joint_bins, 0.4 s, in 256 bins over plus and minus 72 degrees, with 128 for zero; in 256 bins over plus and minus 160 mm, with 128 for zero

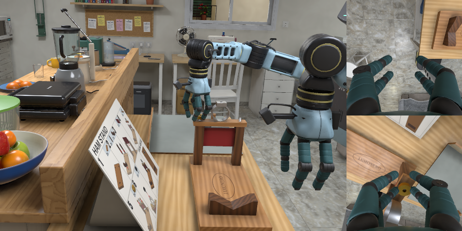R joints 105 9 -95 57 -77 97 -73, 562 -49 219, 1 -1 -100, 51 -86 1, 20, tips 19 -18 131, 19 18 131, -19 19 131, -19 -19 131. L joints 128 82 -102 94 -82 115 -75, 400 468 281, 0 0 -100, 2 -100 0, 46, tips 19 31 131, 19 -31 131, -19 -31 131, -19 31 131. Torso joints 683. Base. Camera 646 1018 573, -1 -95 -32, -100 0 3

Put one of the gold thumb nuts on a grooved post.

132 131 121 131 135 125 207 45 128 128 128 128 128 128 128 128 128 128 128 128 128 128 128 128 128 128 128 104 128 128 128 128 128 128 128 128 128 128 128 128 128 128 128 128
